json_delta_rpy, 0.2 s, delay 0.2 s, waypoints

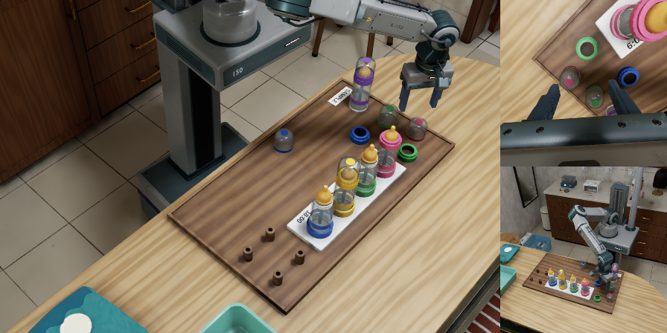R 577 173 162, -1 0 -100, -50 -87 0, 70. Base. Camera 1181 -906 1260, -49 43 -76, 65 76 1

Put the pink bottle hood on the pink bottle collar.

{"arm": {"position": {"x": -5.8, "y": 29.3, "z": -39.1}, "rotation": {"roll": 0.0, "pitch": 0.0, "yaw": 11.0}}}
